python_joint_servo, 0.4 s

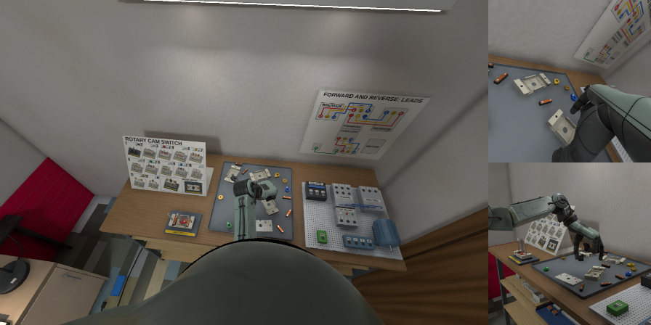R joints -13 3 94 -31 -77 59, 576 22 67, 0 0 -100, 72 -69 0, 55, tips 20 5 148, 19 107 150, 8 52 89, -13 49 79. Torso joints 844. Base. Camera 103 15 953, 60 13 -79, 21 -98 0
arm.servo_j([-0.230, 0.059, 1.640, -0.541, -1.345, 1.024])
arm.gripper.move(0.055)
arm.move_thumb(0.020, 0.005, 0.148)
arm.move_index(0.019, 0.107, 0.150)
arm.move_middle(0.008, 0.052, 0.089)
arm.move_ring(-0.013, 0.049, 0.079)
torso.move(0.844)
base.move(0.000, 0.000, 0.000)

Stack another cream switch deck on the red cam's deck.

arm.servo_j([-0.196, 0.113, 1.527, -0.596, -1.379, 1.192])
arm.move_thumb(0.020, 0.006, 0.149)
